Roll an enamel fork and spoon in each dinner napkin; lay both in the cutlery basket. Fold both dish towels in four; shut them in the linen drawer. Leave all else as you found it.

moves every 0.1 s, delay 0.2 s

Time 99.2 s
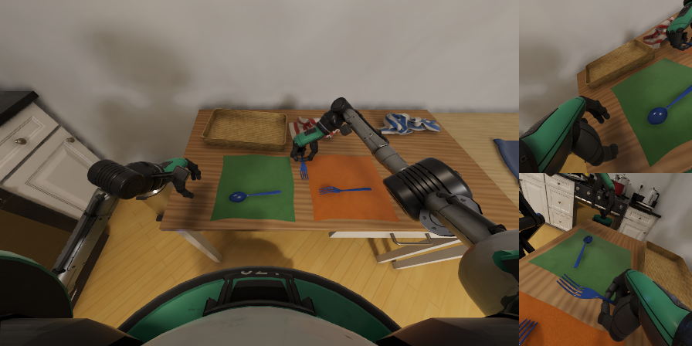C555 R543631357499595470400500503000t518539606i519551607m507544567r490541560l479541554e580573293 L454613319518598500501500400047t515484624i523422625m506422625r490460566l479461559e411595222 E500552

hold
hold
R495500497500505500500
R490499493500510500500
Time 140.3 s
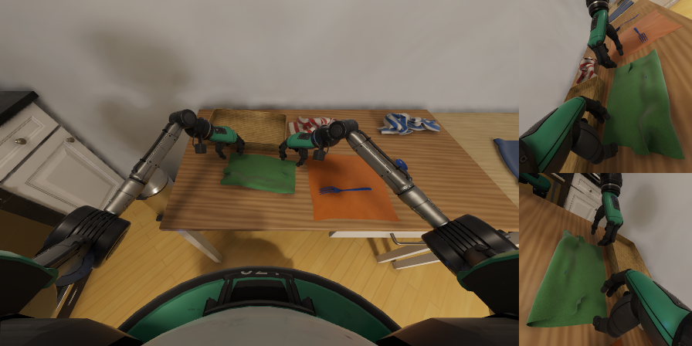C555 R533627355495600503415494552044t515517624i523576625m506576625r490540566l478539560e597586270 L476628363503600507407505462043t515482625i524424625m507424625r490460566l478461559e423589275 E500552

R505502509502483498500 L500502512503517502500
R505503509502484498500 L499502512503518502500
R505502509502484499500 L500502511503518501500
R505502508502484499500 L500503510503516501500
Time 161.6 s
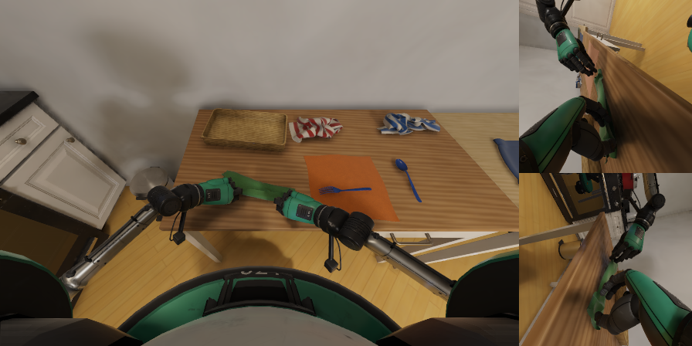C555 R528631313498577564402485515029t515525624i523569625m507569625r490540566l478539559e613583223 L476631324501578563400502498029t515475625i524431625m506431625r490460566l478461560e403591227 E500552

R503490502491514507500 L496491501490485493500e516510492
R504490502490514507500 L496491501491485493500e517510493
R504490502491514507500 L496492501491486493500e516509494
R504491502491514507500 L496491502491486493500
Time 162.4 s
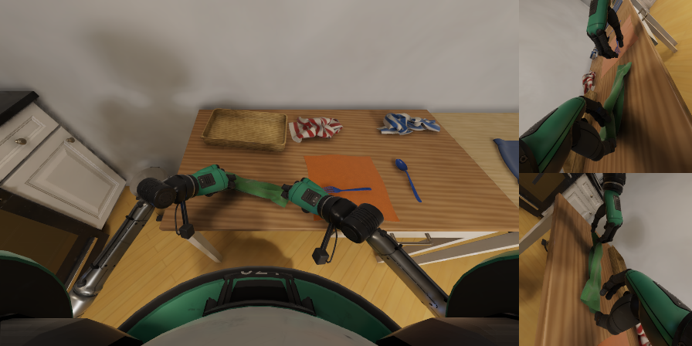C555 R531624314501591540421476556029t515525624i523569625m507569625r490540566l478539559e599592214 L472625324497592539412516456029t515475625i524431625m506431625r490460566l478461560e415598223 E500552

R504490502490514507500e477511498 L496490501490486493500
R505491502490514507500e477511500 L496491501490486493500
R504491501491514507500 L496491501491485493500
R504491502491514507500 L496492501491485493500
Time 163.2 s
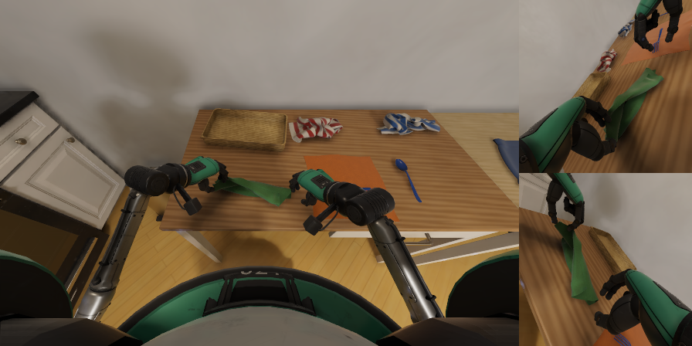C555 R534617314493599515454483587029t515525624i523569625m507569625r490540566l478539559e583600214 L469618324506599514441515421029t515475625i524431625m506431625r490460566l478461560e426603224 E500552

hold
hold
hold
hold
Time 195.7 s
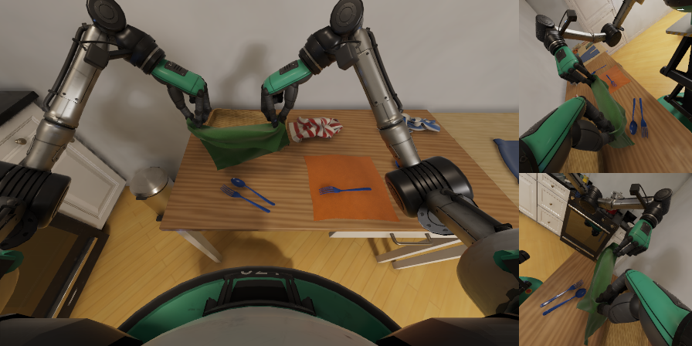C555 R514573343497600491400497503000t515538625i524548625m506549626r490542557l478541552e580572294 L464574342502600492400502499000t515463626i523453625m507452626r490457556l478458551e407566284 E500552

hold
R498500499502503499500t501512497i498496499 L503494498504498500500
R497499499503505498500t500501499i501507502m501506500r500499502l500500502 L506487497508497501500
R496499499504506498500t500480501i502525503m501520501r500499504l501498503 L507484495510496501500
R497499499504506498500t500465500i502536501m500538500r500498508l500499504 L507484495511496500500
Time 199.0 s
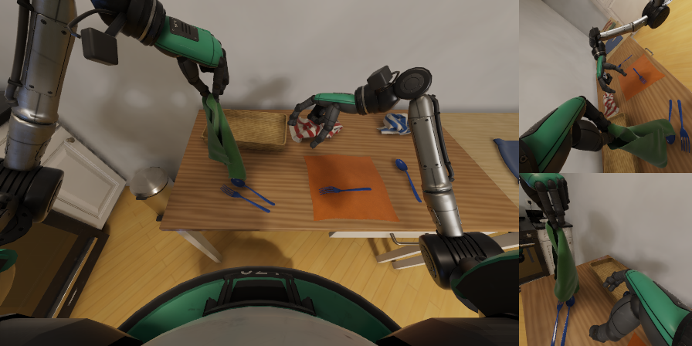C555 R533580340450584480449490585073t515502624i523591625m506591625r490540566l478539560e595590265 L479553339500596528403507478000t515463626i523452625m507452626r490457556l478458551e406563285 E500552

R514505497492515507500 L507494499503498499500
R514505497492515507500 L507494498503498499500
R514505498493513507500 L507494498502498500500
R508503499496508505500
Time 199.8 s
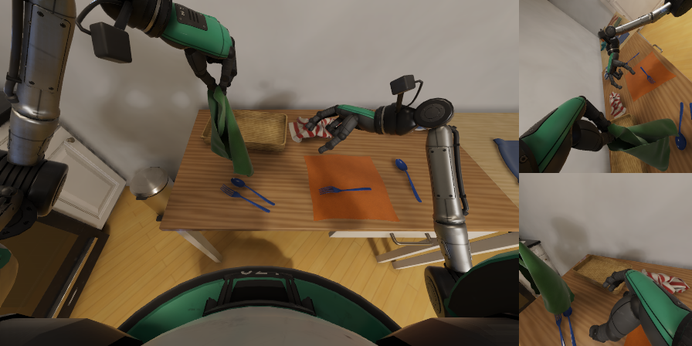C555 R542583339430570487482499598073t515502624i523591625m506591625r490540566l478539560e594596252 L484549338500594534404509474000t515463626i523452625m507452626r490457556l478458551e407561287 E500552

L500500499
hold
hold
hold
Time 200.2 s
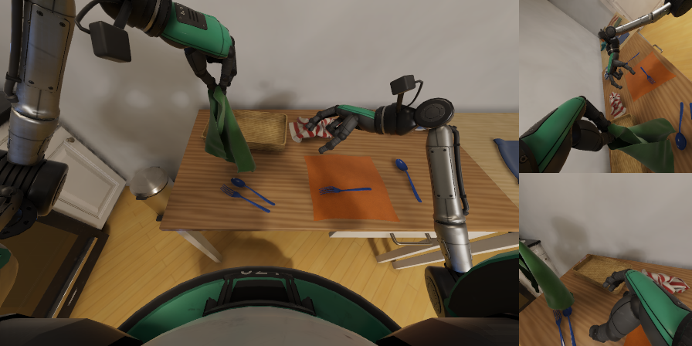C555 R542583339430571487482500598073t515502624i523591625m506591625r490540566l478539560e595596252 L484549338500594534404509475000t515463626i523452625m507452626r490457556l478458551e407561287 E500552

hold
hold
hold
hold
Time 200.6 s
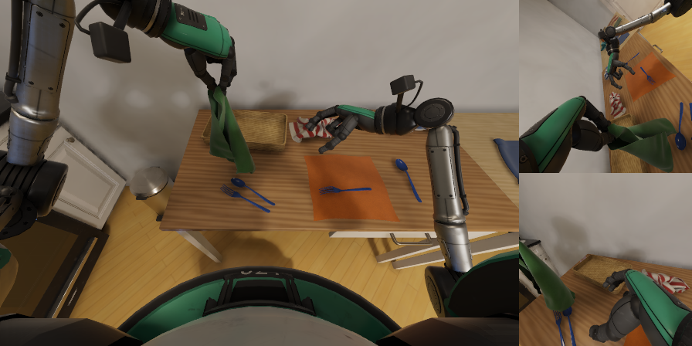C555 R542583339430571487481500598073t515502624i523591625m506591625r490540566l478539560e595596252 L484549338500594534404509475000t515463626i523452625m507452626r490457556l478458551e407561287 E500552

hold
hold
hold
hold
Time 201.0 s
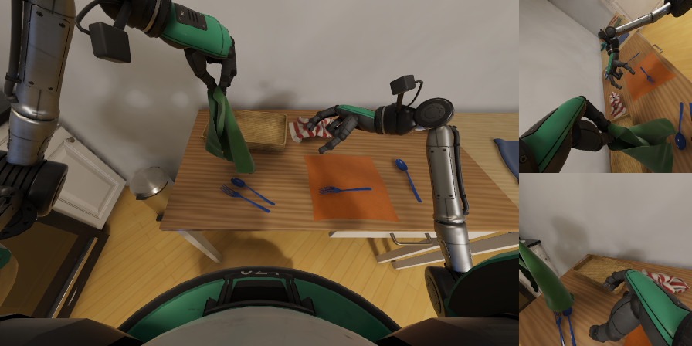C555 R542583339430571487481500598073t515502624i523591625m506591625r490540566l478539560e595596252 L484549338500594534404509475000t515463626i523452625m507452626r490457556l478458551e407561287 E500552

hold
hold
hold
hold
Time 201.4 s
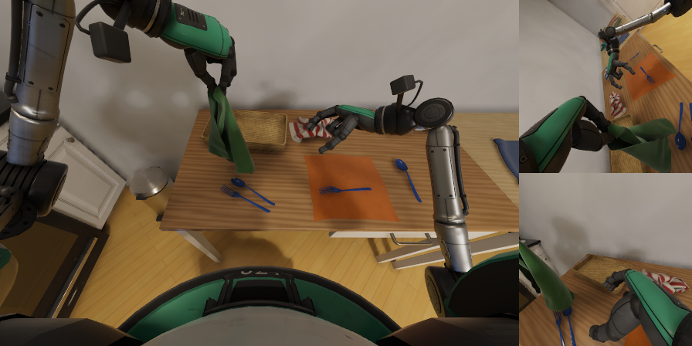C555 R542583339430571487481500598073t515502624i523591625m506591625r490540566l478539560e595596252 L484549338500594534404509475000t515463626i523452625m507452626r490457556l478458551e407561287 E500552

hold
hold
hold
hold
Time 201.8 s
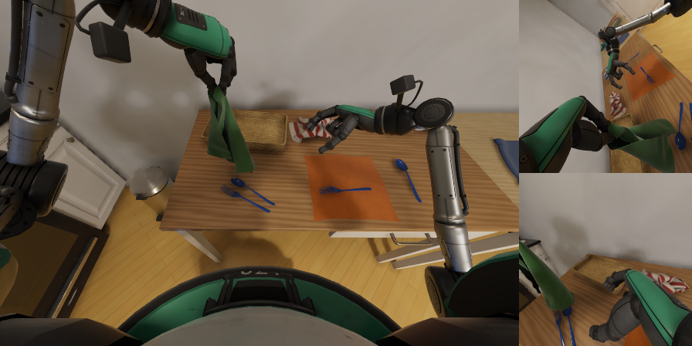C555 R542583339430571487481500598073t515502624i523591625m506591625r490540566l478539560e595596252 L484549338500594534404509475000t515463626i523452625m507452626r490457556l478458551e407561287 E500552

hold
hold
hold
hold
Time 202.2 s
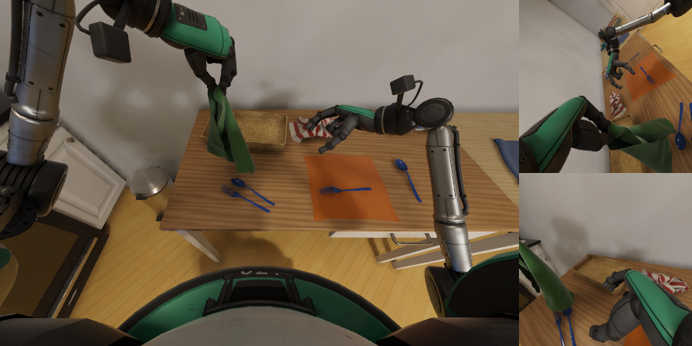C555 R542583339430571487481500598073t515502624i523591625m506591625r490540566l478539560e595596252 L484549338500594534404509475000t515463626i523452625m507452626r490457556l478458551e407561287 E500552

hold
hold
hold
hold
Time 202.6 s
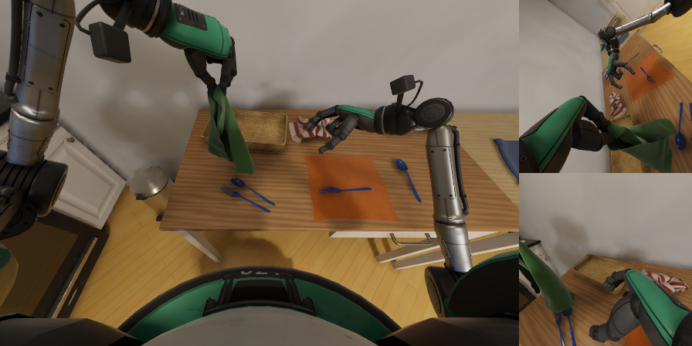C555 R542583339430571487481500598073t515502624i523591625m506591625r490540566l478539560e595596252 L484549338500594534404509475000t515463626i523452625m507452626r490457556l478458551e407561287 E500552

hold
hold
hold
hold
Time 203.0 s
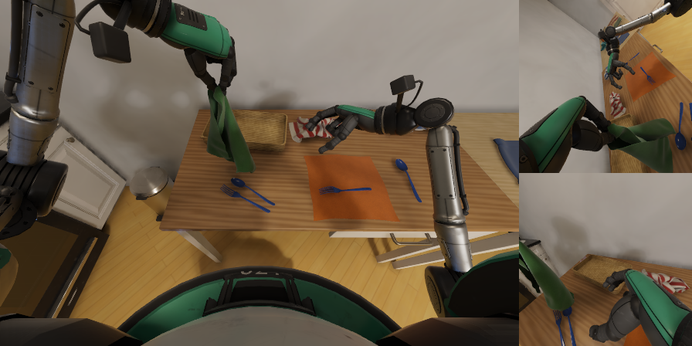C555 R542583339430571487481500598073t515502624i523591625m506591625r490540566l478539560e595596252 L484549338500594534404509475000t515463626i523452625m507452626r490457556l478458551e407561287 E500552

hold
hold
hold
hold
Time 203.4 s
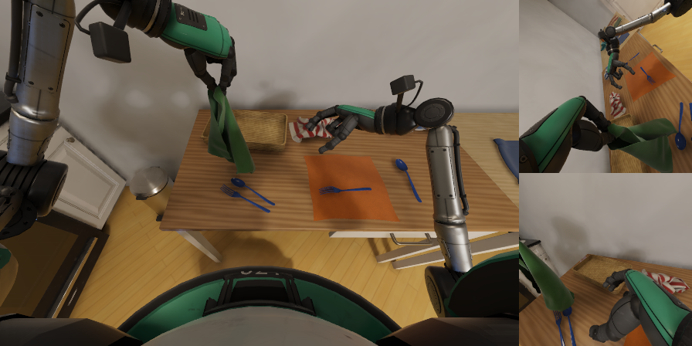C555 R542583339430571487481500598073t515502624i523591625m506591625r490540566l478539560e595596252 L484549338500594534404509475000t515463626i523452625m507452626r490457556l478458551e407561287 E500552

hold
hold
hold
R499501499500503501500t500502500i500498500m500498500 L501500502501494498500
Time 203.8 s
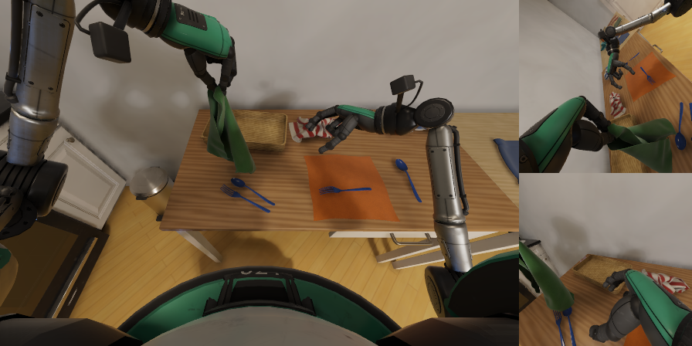C555 R542583339430571487481500598073t515502624i523591625m506591625r490540566l478539560e595596252 L484549338500594534404509475000t515463626i523452625m507452626r490457556l478458551e407561287 E500552

R498502499500505502500t500508500i500493500m500493500 L501500504502489495500
R498503499500505503500t500513500i500488500m500488500 L501500504502486494500
R497503499500505503500t500502500i500499500m500499500 L501499504501486494500
R497504499500505502500t500506500i500498500m500497500r500500499l501500499 L502499504501486494500
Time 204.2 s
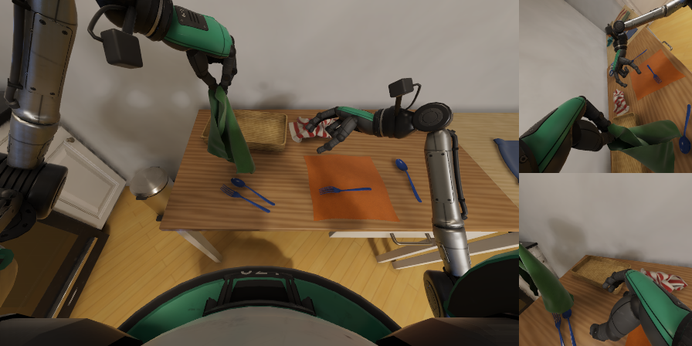C555 R541584339429569490486499599065t515507624i523586625m506586625r490540566l478539560e594597250 L484549339500594535407513465000t515463626i523452625m507452626r490457556l478458551e407562286 E500552

R497503500500506503500t500501500i500498500m500498500r500501500l501500500 L502499505501485494500
R498502499500506503500t500504500m500495500r500500501 L501500505502485494500
R498502499500505503500t500503500i500495500m500496500r500500501 L501500504502486494500
R497503498500505502500t500505500i500498500r500500499 L501500503502486494500
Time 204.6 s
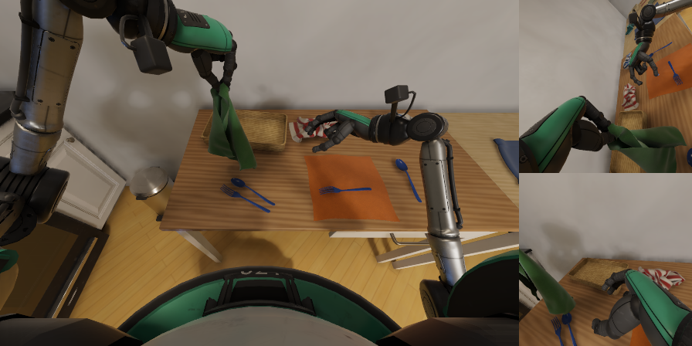C555 R540585339425566496493499600054t515513624i523582625m506581625r490540566l479539559e592598247 L484549341501593537418521447000t515463626i523452625m507452626r490457556l478458551e407564285 E500552

R497503499500505503500t501512499i500495500m500495499r500500497l500500498 L502500504501486494500
R498503499500506503500t500501500i500499500m500499500r500500499l500501500 L502500504501486494500
R498502499500506503500r500500501l500500501 L501500504501486494500
R498503499500505502500l500500501 L501500504502486495500
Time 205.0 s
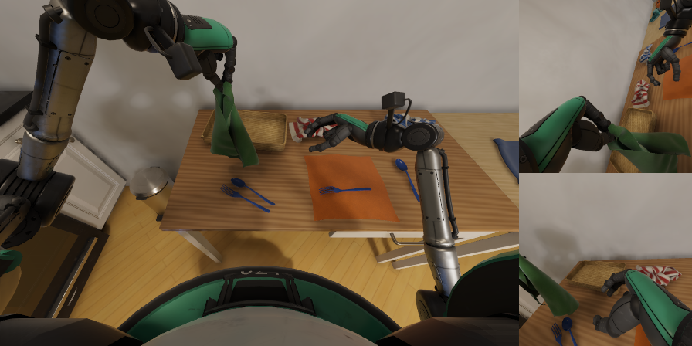C555 R539586339423563501501499600041t515521624i523577626m506577625r490540565l479539559e589600243 L485549343501592539432529432000t515463626i523452625m507452626r490457556l478458551e408566285 E500552

R498503500500505502500t500497500 L501500505502486495500
R498503500500505503500 L502499505502485494500
R497502499500506503500 L502500505501485494500
R497502499500506503500 L502499504501486494500
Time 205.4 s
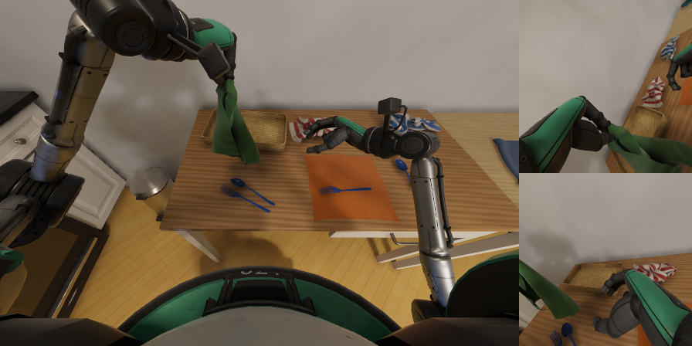C555 R538587339421561507509499600046t515516624i523578626m506578625r490540566l479539560e587602239 L485549345501591541450536421000t515463626i523452625m507452626r490457556l478458551e410567286 E500552

R497503499500505503500 L501500505501486495500
R497503500501505502500 L501500504501486494500
R498503500501506502500 L502500504501486493500
R498503500501507502500 L503499504502486493500
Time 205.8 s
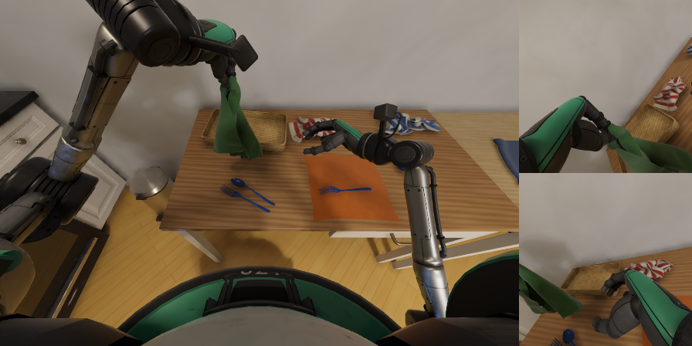C555 R537588339419557513516500599047t515516624i523578626m506578625r490540566l479539560e583603235 L486549347500591542470540414000t515463626i523452625m507452626r490457556l478458551e414568288 E500552

R497503500501507502500 L503500505502486493500
R496503500501506502500 L503500505501486493500m498509494
R497502501501506502500 L503500505501486493500
R498503501501507502500 L503499504501486493500
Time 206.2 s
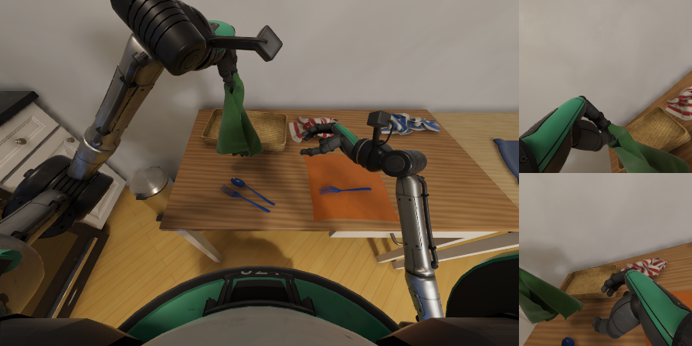C555 R536590339419555522526499597047t515516624i523578626m506578625r490540566l479539560e579604231 L487549349501590544492544411000t515463626i523452625m507452626r490457556l478458551e419570290 E500552

R498503501501507502500e495500491 L504500504502486493500
R497503500501506502500 L503500504501486493500
R497503500501506502500e499499492 L503500504501486493500
R497503501501507503500e497499492 L503500504501486493500
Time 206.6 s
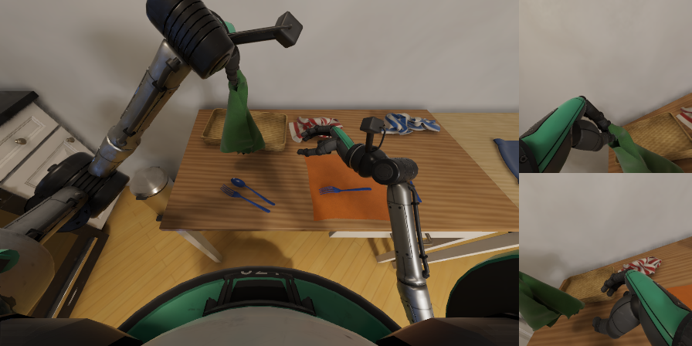C555 R535591340420552530534499594047t515516624i523578626m506578625r490540566l479539560e575605227 L488549351501589546515546412000t515463626i523452625m508452626r490457556l478458551e425571292 E500552

R497503500500506502500 L502500504502486493500
R497503500501506502500e494500492 L503499505502486493500
R497503500501507502500e495500492 L503499505502486493500e537518496
R497503500501507502500 L503499504501486493500e549528488
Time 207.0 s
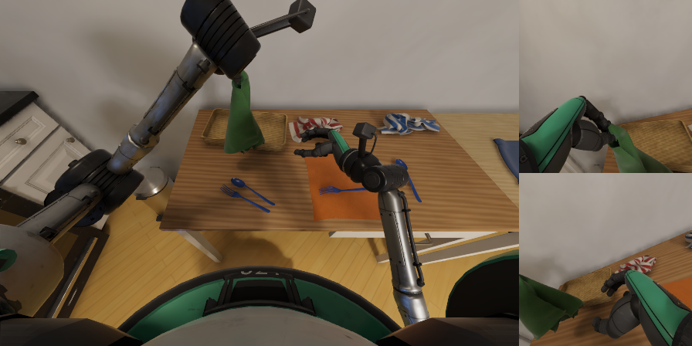C555 R534592341421549537542499591047t515516624i523578626m506578625r490540566l479539560e573605224 L489549353501588548537545418000t516463626i523452625m508453626r490457556l478458551e432571294 E500552

R498502501501506502500e492500493 L503501503500486493500e549525485
R497503500501506502500e493499493 L502500504501486493500e541515488
R497504500501506502500 L502501504501487494500e534509490
R497501500501504502500e494500496 L501501503501491497500e520504495
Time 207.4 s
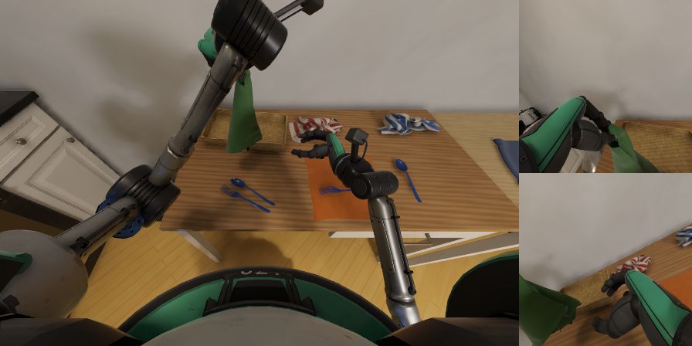C555 R533593341424546545551499586047t515516624i523578626m506578625r490540566l479539560e570605221 L490549355501587549556540428000t516463626i523452625m508453626r490457556l478458551e448579292 E500552

L500500501501496499500
hold
hold
hold
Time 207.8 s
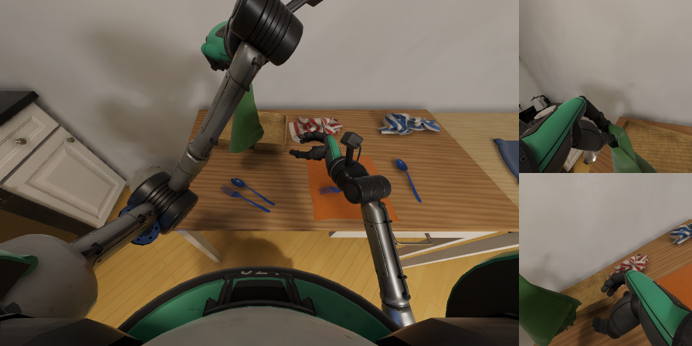C555 R532594341425544549555499584047t515516624i523578626m506578625r490540566l479539560e569605219 L491549356499586550565538435000t516463626i523452625m508453626r490457556l478458551e457581289 E500552

hold
hold
hold
hold
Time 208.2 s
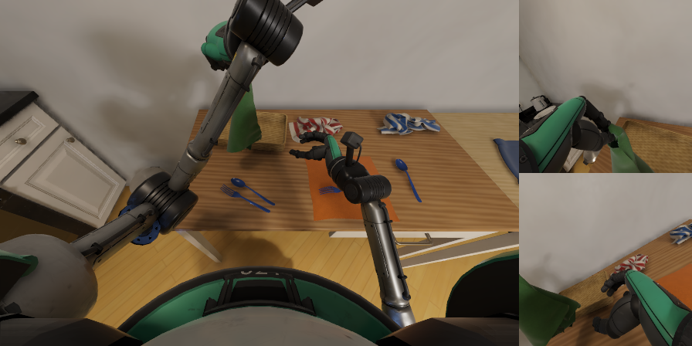C555 R532594341425544549555499584047t515516624i523578626m506578625r490540566l479539560e569605219 L491549356499586551565539435000t516463626i523452625m508453626r490457556l478458551e457581289 E500552

hold
hold
hold
hold
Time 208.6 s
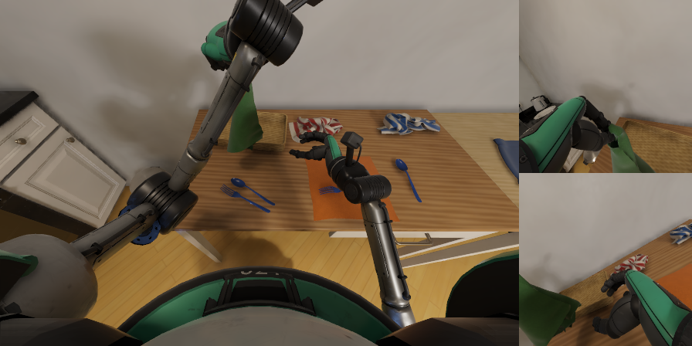C555 R532594341425544549555499584047t515516624i523578626m506578625r490540566l479539560e569605219 L491549356499586551565539435000t516463626i523452625m508453626r490457556l478458551e457581289 E500552

hold
hold
hold
hold
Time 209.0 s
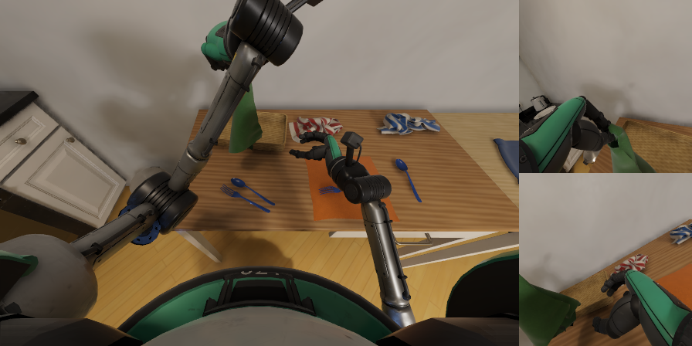C555 R532594341425544549555499584047t515516624i523578626m506578625r490540566l479539560e569605219 L491549356499586551565539435000t516463626i523452625m508453626r490457556l478458551e457581289 E500552

hold
hold
hold
hold
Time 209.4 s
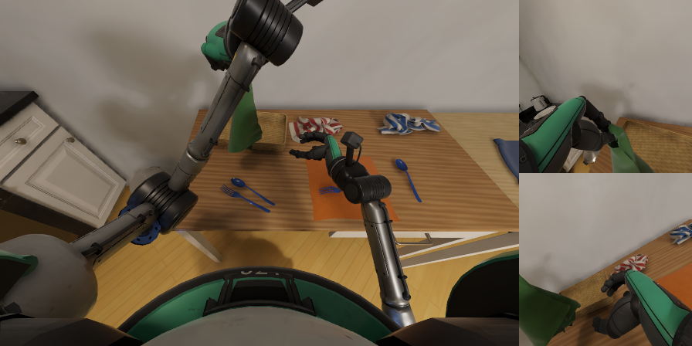C555 R532594341425544549555499584047t515516624i523578626m506578625r490540566l479539560e569605219 L491549356499586551565539435000t516463626i523452625m508453626r490457556l478458551e457581289 E500552

hold
hold
hold
hold
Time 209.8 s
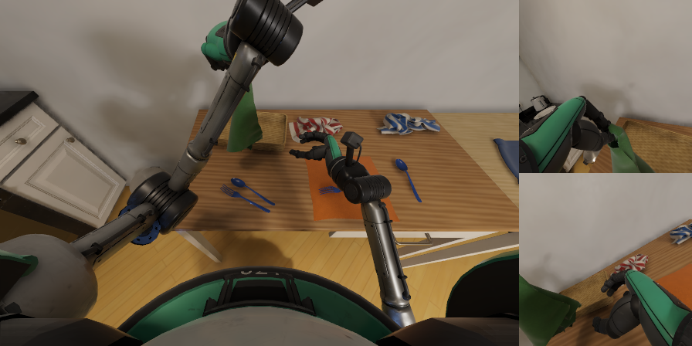C555 R532594341425544549555499584047t515516624i523578626m506578625r490540566l479539560e569605219 L491549356499586551565539435000t516463626i523452625m508453626r490457556l478458551e457581289 E500552

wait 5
R496500506500494501500t500504500i500497500m500497500e522499513
R492499512500487501500t500505500i500495500m500495500
R492499515500484502500t500505500i500495500
R492499515500483502500t500504500i500495500m500495500 L501500501
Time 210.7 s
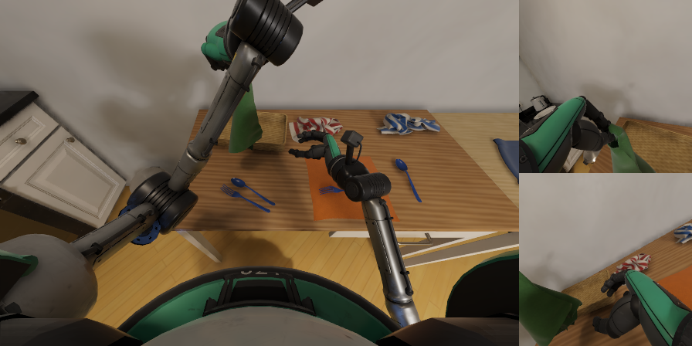C555 R531594343422544545550500587044t515517624i523576626m506576625r490540566l479539560e572605221 L491549356499586551565539435000t516463626i523452625m508453626r490457556l478458551e457581289 E500552

R491500515500483502500t500499500i500499500m501500500
R490499515500484502500t500505499i500497499m500498499r500500499l500500499
R491499515500484502500t500501500i500499500m500499500r499500500l501500500
R491499515501484502500t500503500i500498500m500498500r500500499l501500500
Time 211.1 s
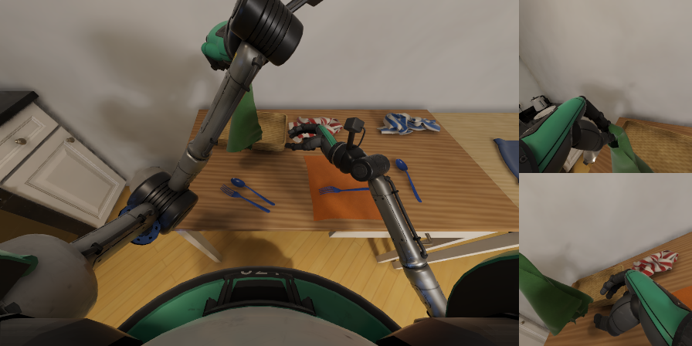C555 R526593348413542526529501596036t515521624i523571625m506572625r490540566l479539560e587602234 L491549356499586551565539435000t516463626i523452625m508453626r490457556l478458551e457581289 E500552

R492499515501484502500t501508498i500495499m500495499r500500498l500500498
R491499514500484502500t500501500i501500500m500499500r500500501l499500500
R490500514500484502500i500501500r500500501l500500501
R489500514500484502500m500502501
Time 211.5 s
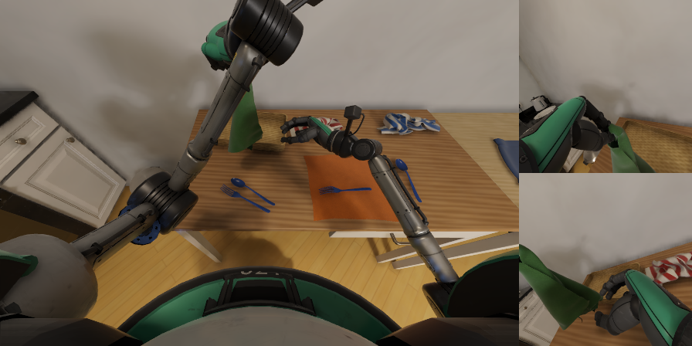C555 R522593353408539506506501600026t516527623i523567625m506568624r490540565l479539558e594597248 L491549356499586551565539435000t516463626i523452625m508453626r490457556l478458551e457581289 E500552

R489500515501484502500
R490500514501485502500
R490501507500490501500
R490502501
